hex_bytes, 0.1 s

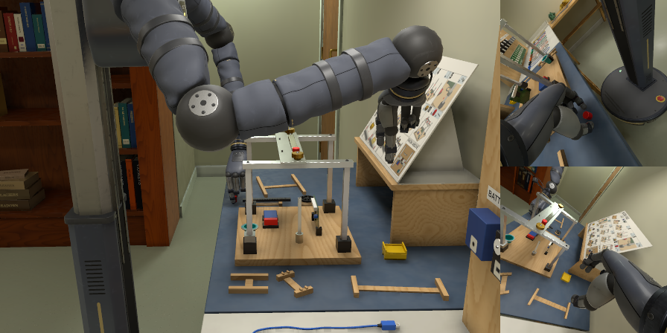R 242 239 846, 3 99 14, 15 -14 98, 56, tips 15 11 125, 24 82 126, 7 82 125, -10 40 66, -21 39 59. L -59 525 1352, 0 100 0, 10 0 99, 17, tips 15 -24 125, 16 -68 126, 6 -44 74, -10 -41 66, -21 -39 59. Base. Camera 1362, -1 30 95, 100 2 0

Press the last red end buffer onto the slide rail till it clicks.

800800800800800800691800800800800800800800800800800800800800800800800800800800800800EAD8017DA80080182B800800800800800800800800800800800800800
